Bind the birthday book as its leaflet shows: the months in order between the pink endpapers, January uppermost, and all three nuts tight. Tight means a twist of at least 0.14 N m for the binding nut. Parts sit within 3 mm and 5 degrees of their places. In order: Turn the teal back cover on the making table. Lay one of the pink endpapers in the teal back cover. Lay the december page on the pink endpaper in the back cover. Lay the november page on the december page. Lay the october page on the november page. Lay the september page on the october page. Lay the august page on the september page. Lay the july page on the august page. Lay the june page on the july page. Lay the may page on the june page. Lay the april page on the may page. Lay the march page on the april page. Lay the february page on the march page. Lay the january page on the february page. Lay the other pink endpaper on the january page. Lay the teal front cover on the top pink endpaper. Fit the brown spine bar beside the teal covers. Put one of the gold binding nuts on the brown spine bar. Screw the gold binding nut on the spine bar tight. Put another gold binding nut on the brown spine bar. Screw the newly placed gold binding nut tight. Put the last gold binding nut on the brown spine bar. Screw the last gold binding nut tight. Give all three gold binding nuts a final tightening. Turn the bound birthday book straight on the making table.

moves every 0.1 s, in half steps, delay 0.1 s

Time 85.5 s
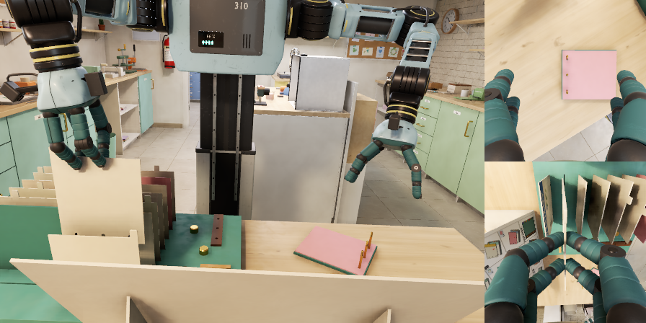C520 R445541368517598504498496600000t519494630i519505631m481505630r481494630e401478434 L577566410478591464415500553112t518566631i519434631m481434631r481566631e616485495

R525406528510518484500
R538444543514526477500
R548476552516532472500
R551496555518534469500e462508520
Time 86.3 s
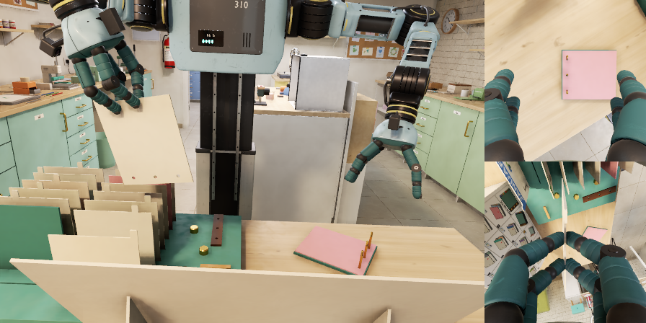C520 R456524379539592508521483596000t519494630i519505631m481505630r481494630e392473440 L577566410478591464415500553112t518566631i519434631m481434631r481566631e616484494

R554504559519536467500
R554506561519536467500
R554504561519536467500
R554506561519536467500
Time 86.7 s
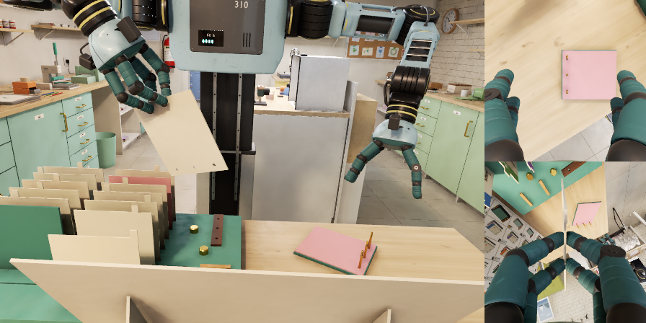C520 R467525389558581506538466586000t519494630i519505631m481505630r481494630e385477444 L577566410478591464415500553112t518566631i519434631m481434631r481566631e616484494

R556506560517536467500
R554506559516536466500
R554508559516536466500
R554510559519536467500
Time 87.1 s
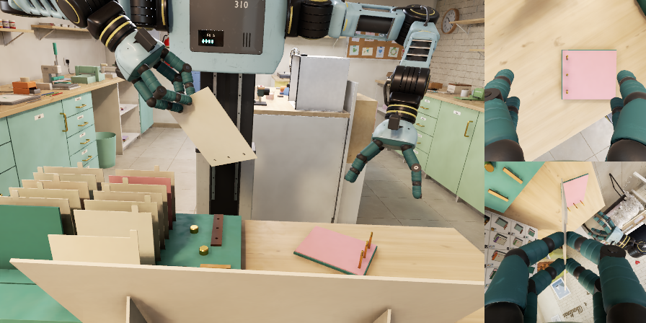C520 R477526399572569500547451574000t519494629i519505631m481505630r481494630e380480449 L577566410478591464415500553112t518566631i519434631m481434631r481566631e616484494

R556512560519536467500
R560518559517536467500
R560526557517536467500t500519489i500468476m500469477e503496495
R558532551516530470500
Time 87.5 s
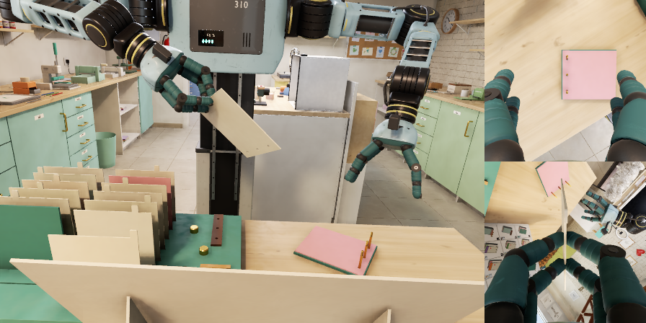C520 R485527407582557491550437560000t519494629i519505631m481505630r481494630e377482453 L577566410478591464415500553112t518566631i519434631m481434631r481566631e616484494

R558534545514526472500
R550534539512520477500
R549548537512524477500
R553570536514530477500e603486426
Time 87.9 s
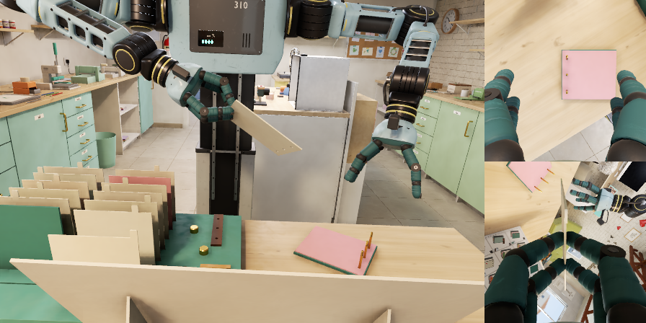C520 R497532415588543481547423544000t519494629i519505631m481505630r481494630e384473446 L577566410478591464415500553112t518566631i519434631m481434631r481566631e616484494

R563592535515536474500e586578433
R572606536514536472500e565658454
R576614537516536472500e555700483
R577620539516536472500e555718514
